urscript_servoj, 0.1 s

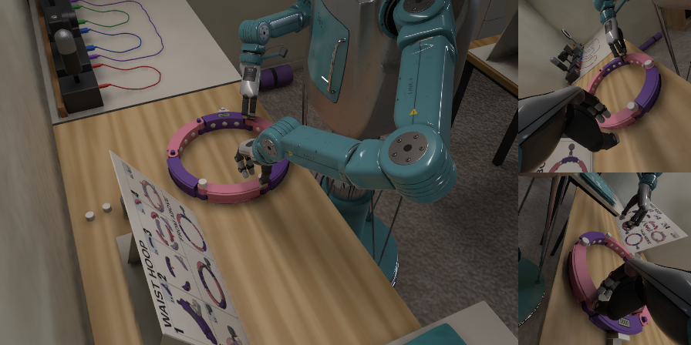R joints -11 31 -21 129 38 -68 -31, 276 -141 59, 2 -2 -100, 44 90 -1, 13, tips 15 33 124, 21 60 125, 4 62 125. L joints 67 64 -96 123 65 -34 -7, 350 174 118, 0 0 -100, -37 93 0, 32, tips 15 -23 124, 22 -70 126, 4 -71 126. Torso joints 355. Base. Camera 555 922 897, -20 -68 -70, -96 27 0
servoj([-0.1939, 0.5426, -0.3647, 2.2486, 0.6704, -1.1798, -0.5448]) # right
rq_move(220) # right
set_thumb([0.015, 0.033, 0.124]) # right
set_index([0.021, 0.060, 0.125]) # right
set_middle([0.004, 0.062, 0.125]) # right
servoj([1.1671, 1.1166, -1.6793, 2.1407, 1.1408, -0.5974, -0.1164]) # left
rq_move(169) # left
set_thumb([0.015, -0.023, 0.124]) # left
set_index([0.022, -0.070, 0.126]) # left
set_middle([0.004, -0.071, 0.126]) # left
set_torso([0.355])
set_base([0.000, 0.000, 0.0000])

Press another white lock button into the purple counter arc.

servoj([-0.1949, 0.5422, -0.3650, 2.2446, 0.6702, -1.1759, -0.5470]) # right
rq_move(255) # right
set_thumb([0.016, 0.045, 0.120]) # right
set_index([0.021, 0.053, 0.123]) # right
set_middle([0.005, 0.057, 0.123]) # right
set_middle([0.004, -0.070, 0.126]) # left
set_base([0.000, 0.000, 0.0004])
